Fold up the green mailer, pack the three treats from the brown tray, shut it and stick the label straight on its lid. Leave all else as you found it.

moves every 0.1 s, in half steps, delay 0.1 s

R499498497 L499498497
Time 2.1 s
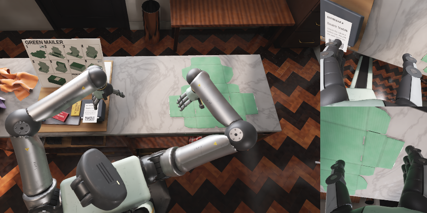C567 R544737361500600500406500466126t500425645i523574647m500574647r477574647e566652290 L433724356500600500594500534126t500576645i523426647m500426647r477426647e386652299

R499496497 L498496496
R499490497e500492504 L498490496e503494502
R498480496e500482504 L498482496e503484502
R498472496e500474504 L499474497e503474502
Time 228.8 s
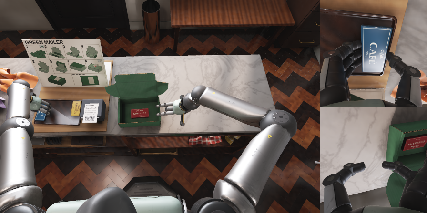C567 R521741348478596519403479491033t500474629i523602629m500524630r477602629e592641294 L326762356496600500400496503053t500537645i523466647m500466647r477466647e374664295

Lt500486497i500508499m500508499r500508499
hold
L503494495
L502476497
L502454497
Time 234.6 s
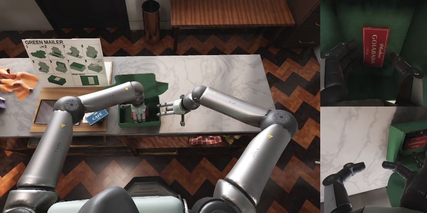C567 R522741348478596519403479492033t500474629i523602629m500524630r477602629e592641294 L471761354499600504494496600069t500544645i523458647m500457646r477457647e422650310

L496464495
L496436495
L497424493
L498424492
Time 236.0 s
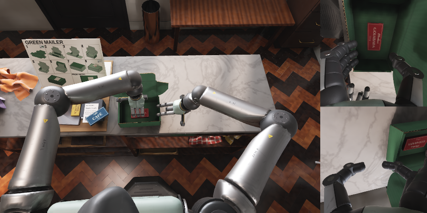C567 R522741348478596519403479491033t500474629i523602629m500524630r477602629e592641294 L471736353499600504494496600069t500545645i523457647m500457646r477457647e415635311

hold
hold
hold
L460488485498488499500
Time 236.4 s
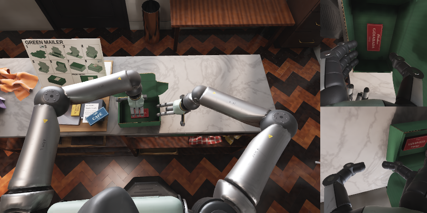C567 R522741348478596519403479492033t500474629i523602629m500524630r477602629e592641294 L470737353499600504494496600069t500545645i523457647m500457646r477457647e415635311

L421480472498478499500
L407478465499474497500
L408480463498474499500
L409478464498476499500e420476478
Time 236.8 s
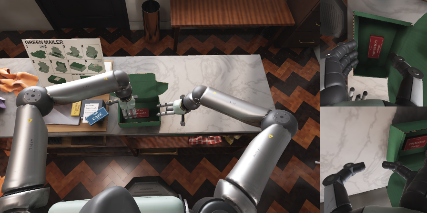C567 R521741348478596519403479491033t500474629i523602629m500524630r477602629e592641294 L455733348500600504478497597069t500545645i523457647m500457646r477457647e395633308

L411478465497474501500t500502500i500498500m500498500r500498500e425464474
L414482476497474501500t500503500i500497500m500497500r500497500e435472473
L416488492498474499500
L413488497497474498500
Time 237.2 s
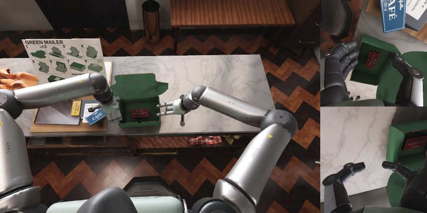C567 R522742348478596519403479492033t500474629i523602629m500524630r477602629e592641294 L436729342499600502459498591073t500546645i523456647m500456646r477456647e378627302

L414488495496474500500t500501500
L414488495497474501500
L420492494500476500500
L450494493500486500500
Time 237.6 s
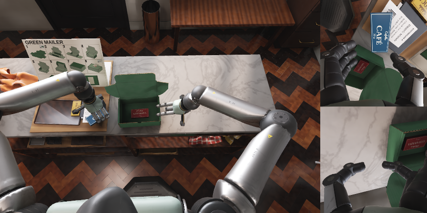C567 R521741349478596519403479491033t500474629i523602629m500524630r477602629e592641294 L417727342500600500442500582074t500547645i523455647m500455646r477455647e366627294

hold
hold
hold
hold
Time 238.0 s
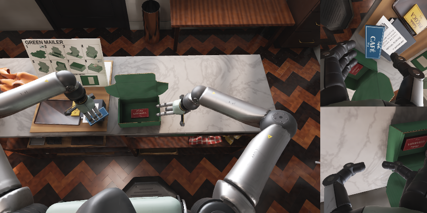C567 R521741348478596519403479492033t500474629i523602629m500524630r477602629e592641294 L413727341500600500439500579074t500547645i523455647m500455646r477455647e365627293

hold
L501500498
hold
L501498498
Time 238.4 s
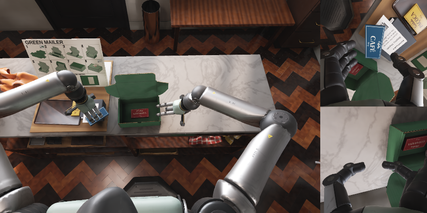C567 R521741348478596519403479491033t500474629i523602629m500524630r477602629e592641294 L413727341500600500439500579074t500547645i523455647m500455646r477455647e365627293

hold
hold
L501524498
L503548499
L504558500
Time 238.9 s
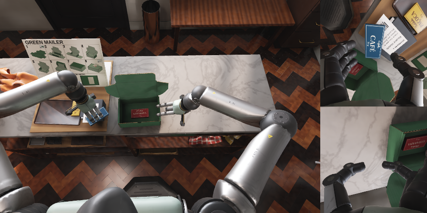C567 R521741348478596519403479491033t500474629i523602629m500524630r477602629e592641294 L414729342500600500439500579075t500547645i523455647m500455646r477455647e365628294

L502554504e515524514
L501544498
L499528497
L498522496
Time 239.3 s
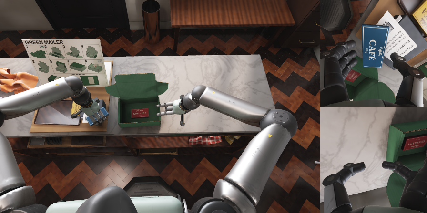C567 R521741349478596519403479492033t500474629i523602629m500524630r477602629e592640294 L414741342500600500439500579075t500547645i523455647m500455646r477455647e368634296

L498520499
L498512499
hold
L498502499t500497500i500503500m500504500r500503500
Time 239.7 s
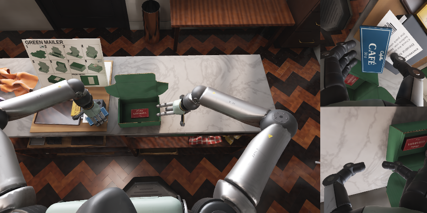C567 R521741348478596519403479492033t500474629i523602629m500524630r477602629e592640294 L414745342500600500439499579074t500547645i523455647m500455646r477455647e368637297

Lt500494500i500507500m500507500r500507500
Lt500490500i500510500m500511500r500510500
Lt500488500i500512500m500512500r500512500
Lt500488500i500512500m500512500r500512500
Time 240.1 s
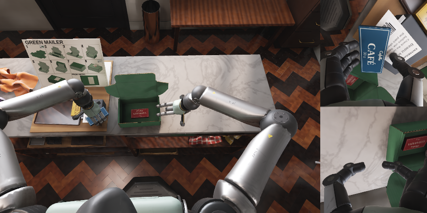C567 R521741348478596519403479492033t500474629i523602629m500524630r477602629e592640294 L414745343499600501439499579064t500544645i523462647m500462646r477462647e368637297

Lt500488500i500511500m500511500r500511500
Lt500488500i500505500m500505500r500505500
Lt500495499i500501499m500501499r500501499
Lt500486498i500505499m500504499r500504499
Lt500478495i500510498m500509498r500509498
Lt500476494i500511498m500511498r500511498
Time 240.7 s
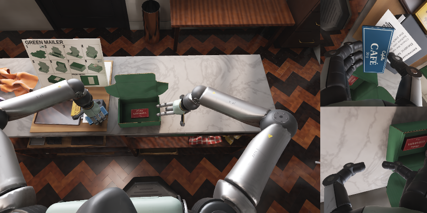C567 R521741348478596519403479491033t500474629i523602629m500524630r477602629e592640294 L414745343499600501439499579052t500539645i523469647m500469646r477469647e368636297

Lt500476494i500512497m500512497r500512497
L501492494
L501474494r500512497
L499452497i500512497
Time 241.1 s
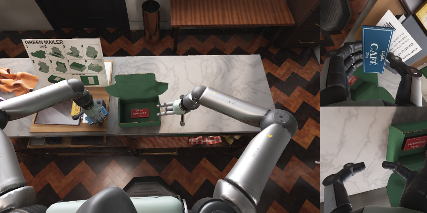C567 R521741348478596519403479492033t500474629i523602629m500524630r477602629e592640294 L414744342499600501439499579050t500537645i523470647m500470646r477470646e368636297

L499436497
L501446498
L499472497
hold
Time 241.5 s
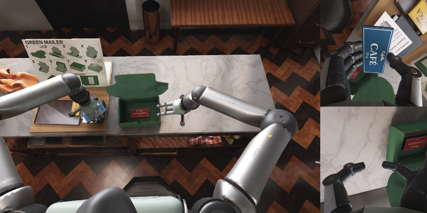C567 R521741348478596519403479491033t500474629i523602629m500524630r477602629e592640294 L414733343500600501439499579050t500537645i523470647m500470646r477470646e366631295

hold
hold
L534498497500510500500
L571498498500520500500
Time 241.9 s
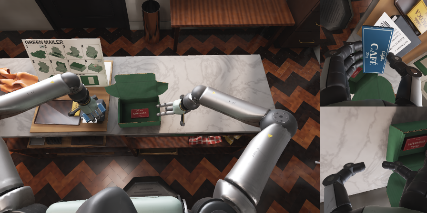C567 R521741349478596519403479492033t500474629i523602629m500524630r477602629e592640294 L415733342500600500440500580050t500537645i523470647m500470646r477470646e368630296

L587498499500524500500e566496537
L588500497500524500500
L583500498500524500500
L578502502500524500500
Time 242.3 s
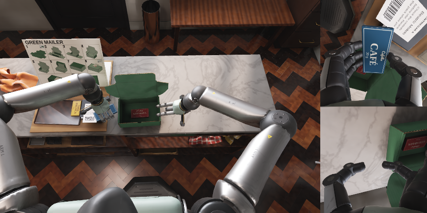C567 R522742348478596519403479492033t500474629i523602629m500524630r477602629e592641294 L431733342500600500453500588050t500537645i523470647m500470646r477470646e378630302

L578508514500524500500
L583510524501526498500
L590508528501528498500
L591504527500528500500
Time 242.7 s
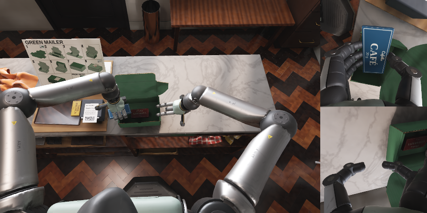C567 R521741348478596519403479491033t500474629i523602629m500524630r477602629e592641294 L449735346500600500471500596050t500537645i523470647m500470646r477470646e394632308

L589504527500528500500
L581512525501526498500e598510508
L549542520503516499500
L512574514
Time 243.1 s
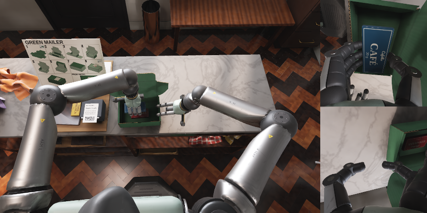C567 R522741348478596519403479492033t500474629i523602629m500524630r477602629e592640294 L469737352500600499491501600050t500537645i523470647m500470646r477470646e415634311

L492590509
L490580508
L495560501
L499534497
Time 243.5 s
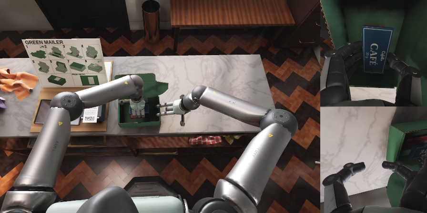C567 R521741348478596519403479492033t500474629i523602629m500524630r477602629e591640294 L470754355500600499494500600050t500537645i523470647m500470646r477470646e424645310

L499522495
L497522493t500483496i500509498m500509498r500509498
L496512495t500494500i500503500m500503500r500503500
Lt500501500i500499500m500499500r500499500
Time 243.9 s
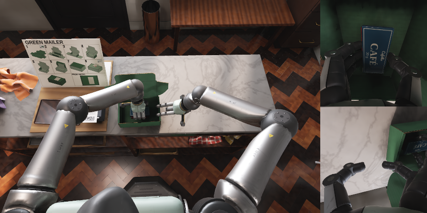C567 R522741348478596519403479492033t500474629i523602629m500524630r477602629e591640294 L471761355500600500494500600050t500537645i523470647m500470646r477470646e425650309

L497498498
Li500499500m500499500r500499500
Lt500500499i500499500m500499500r500499500
Lt500502500i500497500m500497500r500497500
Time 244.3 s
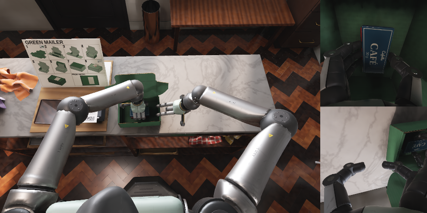C567 R522741348478596519403479492033t500474629i523602629m500524630r477602629e591640294 L470761355500600500494500600054t500540645i523468647m500468646r477468647e425650309

Lt500506500i500491500m500491500r500491500
Lt500509500i500490500m500490500r500490500
Lt500506500
Lt500502500
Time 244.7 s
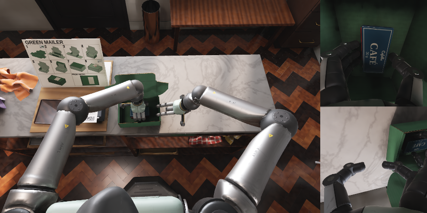C567 R522741348478596519403479492033t500474629i523602629m500524630r477602629e591640294 L470761355500600500494500600067t500545645i523460647m500460647r477460647e425650309

Lt500499500
L498492496t500498500
L498466492
L498436487
L499420486
